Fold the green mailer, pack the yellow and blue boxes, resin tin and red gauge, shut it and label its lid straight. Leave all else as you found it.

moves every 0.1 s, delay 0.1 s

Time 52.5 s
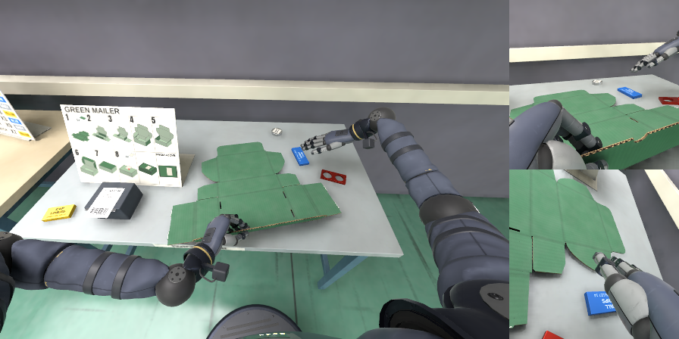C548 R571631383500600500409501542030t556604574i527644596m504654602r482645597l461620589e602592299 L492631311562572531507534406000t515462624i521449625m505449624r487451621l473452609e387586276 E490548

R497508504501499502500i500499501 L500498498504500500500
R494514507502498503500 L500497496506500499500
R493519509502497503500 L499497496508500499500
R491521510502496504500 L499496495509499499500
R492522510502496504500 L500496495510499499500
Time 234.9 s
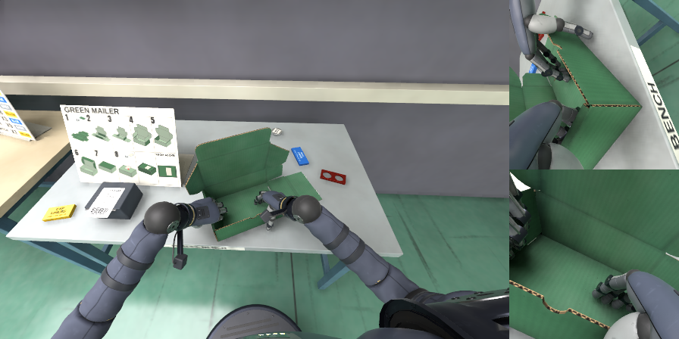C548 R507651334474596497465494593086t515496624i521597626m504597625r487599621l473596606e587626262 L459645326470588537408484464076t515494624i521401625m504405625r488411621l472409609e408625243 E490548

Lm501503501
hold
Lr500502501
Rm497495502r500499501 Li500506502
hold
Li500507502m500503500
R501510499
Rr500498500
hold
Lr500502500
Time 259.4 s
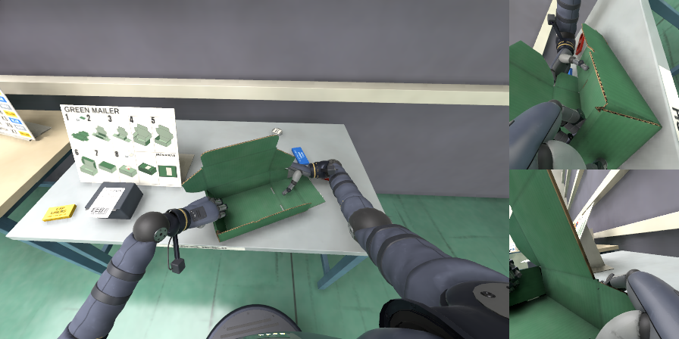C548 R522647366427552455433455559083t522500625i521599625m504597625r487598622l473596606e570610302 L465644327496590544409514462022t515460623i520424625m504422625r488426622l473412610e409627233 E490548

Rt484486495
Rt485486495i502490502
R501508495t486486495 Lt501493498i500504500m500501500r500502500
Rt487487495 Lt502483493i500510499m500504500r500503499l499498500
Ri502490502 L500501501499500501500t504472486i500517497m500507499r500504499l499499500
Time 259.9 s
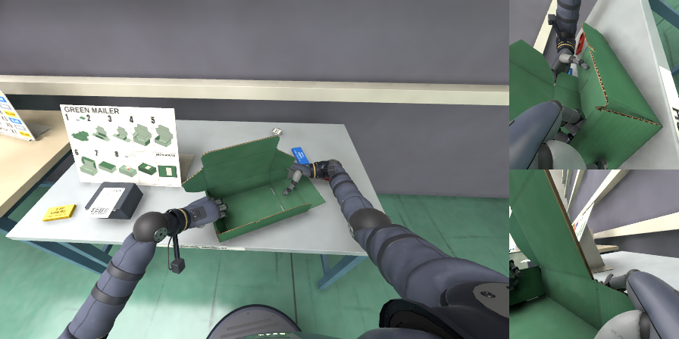C548 R522647366427552456433455558084t524498624i522597625m504597625r487598622l473596606e570610302 L465644327496590544409514462020t516459623i520425625m504423625r488426622l473412610e409627233 E490548

L501500501499501502500t503473486
R501508496502498500500i501493501 L502499501500502502500t503477488i500511497m500506498r500506499l500501500
Ri501495501 L503499502500502502500t502480490i500511497m500504499r500507499
L502500502499501502500
Ri500496501 L502500502499501501500r500507499l500501500
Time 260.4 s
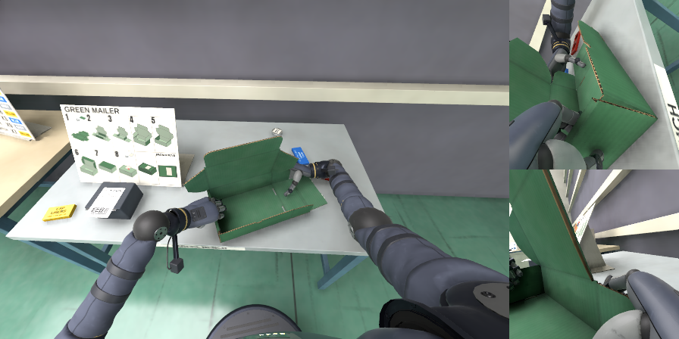C548 R522647366427552455432455558086t525495623i522595626m504597625r487598622l473596606e570610302 L464644327493590543407510464004t517450621i521432624m504430623r488429621l472412609e408626235 E490548

Ri500496501 Lt502479489i499512497m500504499
Ri500497501 L502499502500500500500l500502500
Ri500497500 Li500513496r501507498
Lt502478488m500504499
Ri500498500 Ll500501500
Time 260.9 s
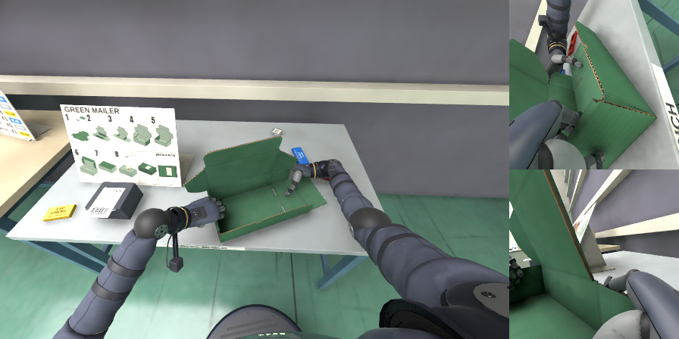C548 R522647365428553455432455557086t525495623i521595626m504597625r487598622l473596606e570609303 L464644327493590542407509465004t517450621i521432624m504430624r488430621l473415609e408626236 E490548

Lt501478488
Ri501498500 Ll500501500
Ri501499500 Ll500501500
hold
Lm500505498l500501500
Ri501499500
Ll500501500
Ri501500500
Ll500501500
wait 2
L502502502t500479489l500501500
Ri500499500 L502503502
Ri499500500 L502503502
Ri500501500 L502504502l500501500
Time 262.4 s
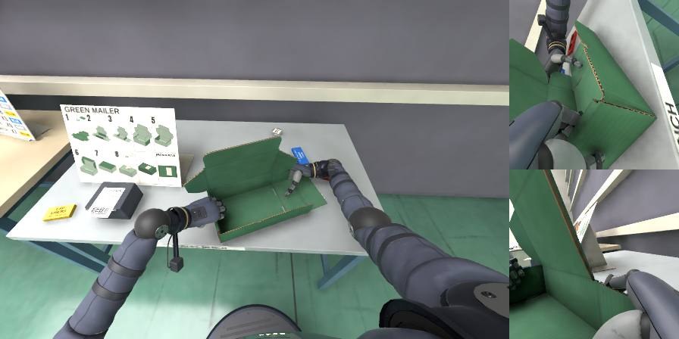C548 R522647365428553455431455557086t525496623i521597625m504597625r487598622l473596606e570609303 L464644327493590542407509465004t516451622i521433624m504431623r488430621l473419609e408626236 E490548

Ri501500500 L502505502
L502507502
L502508502i499512497l500501500
L502509502m501505499
hold
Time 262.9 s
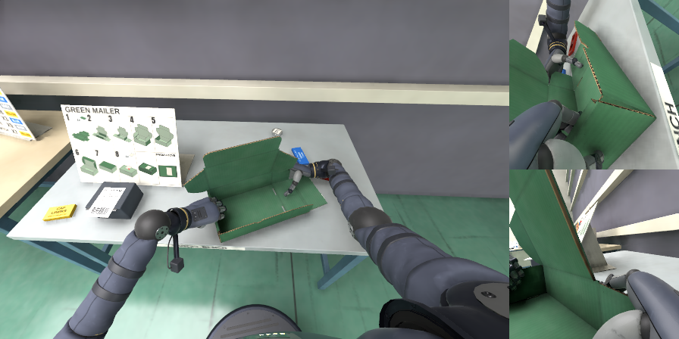C548 R522647366428553455431455557087t524496623i521598625m504597625r487598622l473596606e570609303 L464645327493590543407510465004t515450621i520433624m504431623r488430621l473420609e408626235 E490548

Lt504474484i500513496m500504499r500504499l500501500
Lm500504499
Lt504474485
Lt504475485i500514496l500501500
Ri501499501
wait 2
L502510503498500502500t504478487i500512496m500503499r500504499l500501500
L502511503t503483492i500509498m500502500r500503500
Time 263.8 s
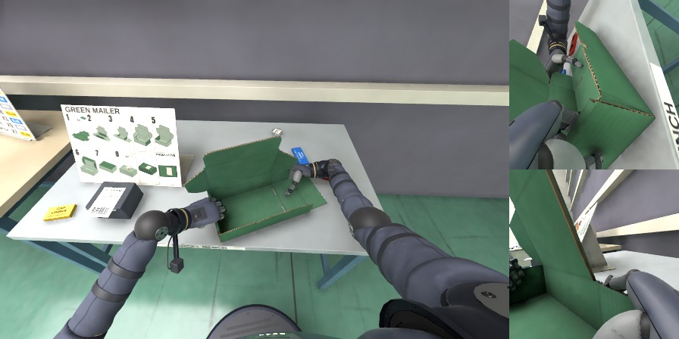C548 R522647366428553455431455557087t524496623i521598626m504597625r487598622l473596606e570609303 L464645327492590544407509465003t515450621i520432624m504430624r487430621l473422609e408626235 E490548

L502513503t502487494i501507499m500501500
Ri500498501 L502515503t502490495i501505499m501500500r501502500
Ri500497500 L502514502498500501500t502492496i500504499
L502511501t503493497m500499500
L502510501t504494498i500503500
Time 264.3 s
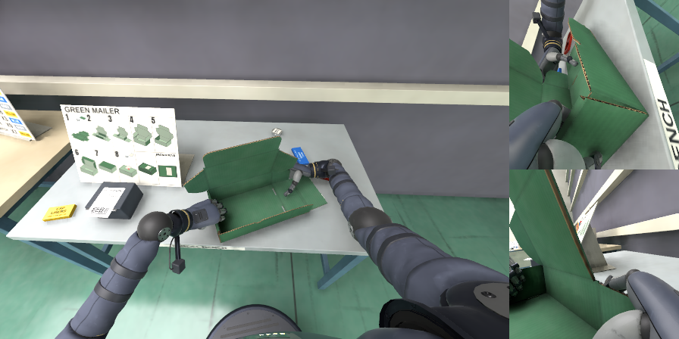C548 R522647365428553455431455557087t524496623i521597625m504597625r487598622l473596606e570609303 L464648327492590543407508465005t513451621i520432624m505429624r488429622l473423609e408626235 E490548

L502509502
L502508502t504494498i500502499
L502507501i500502500r499501500
L502508501i500501500m500499501
L501508501
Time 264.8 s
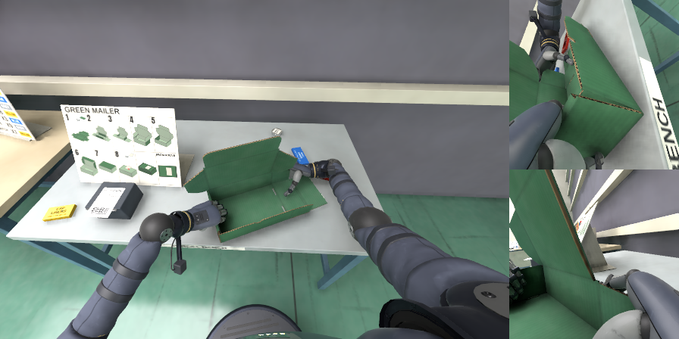C548 R522647365428553455431455557087t524496623i521597625m504597625r487598622l473596606e570609303 L464650327492590542407508465007t514452622i521432625m504429624r487430622l473423609e408626234 E490548

L501508502m500499500
hold
hold
hold
hold
L501508501501500502500
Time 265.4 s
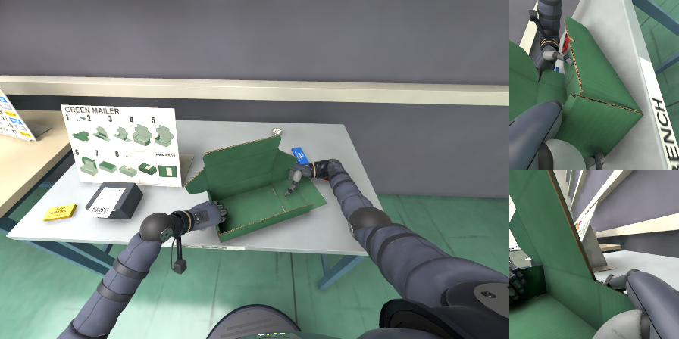C548 R522647366428553455431455557087t524496623i521598625m504597625r487598622l473596606e570609303 L464650327492590542407508465007t514452622i521432625m504428624r487430622l473423609e408626235 E490548

L501509501503499503500
L501510500504500503500e506504489
L501511500505500503500t501495498r501502499e505504488
L502512500505500503500
Ri501497501 L502513499505500503500
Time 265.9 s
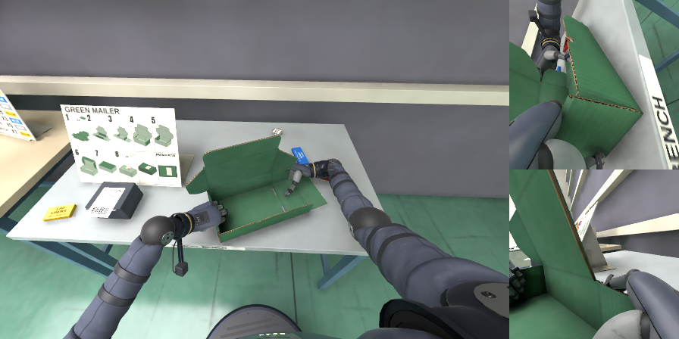C548 R522647366428553455431455557087t524496623i521598625m504597625r487598622l473596606e570609303 L464650328490588547407509464008t516453622i521432625m504428624r488430621l473423609e410627232 E490548

L502514498505500504500r500501500
L502515498506501505500
hold
hold
hold
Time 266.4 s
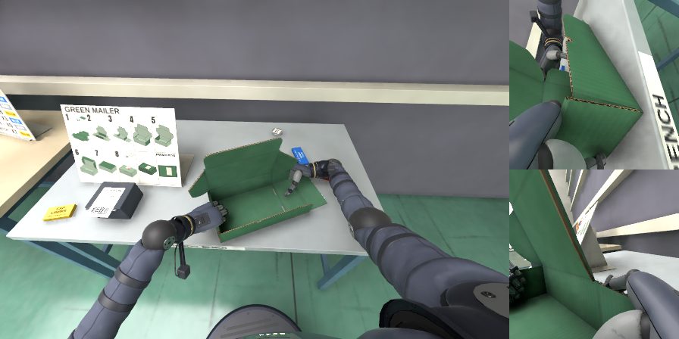C548 R522647365428553455431455557086t524496623i521597626m504597625r487598622l473596606e570609303 L464650328489586550407509464009t516454623i521432625m504428624r488430622l473423609e410627231 E490548

Ri500498500
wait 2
R503506499499502499500
R506504500498505497500i500499501
R509499501496509495500
R513496502495511494500t491489497i500499500
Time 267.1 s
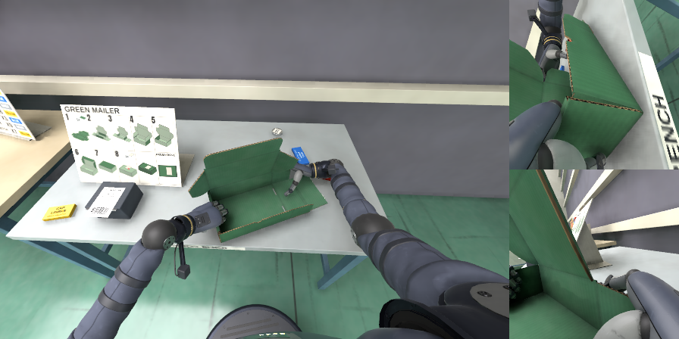C548 R524646365428555458433461564089t518493622i521596626m504597625r487598622l473596606e574614297 L465649328489586550407509464009t516454623i521432625m504428624r488430622l473423609e410627230 E490548

R517496500494512494500t493493497i500501499
R520498497493513494500t497497499 Lt500493498i500501500m500501500
R519499492493513494500t501506503
R517499489493513494500t507509505
R511498486492512494500t503509504e522506468 Lt500493497i500502499m500501500
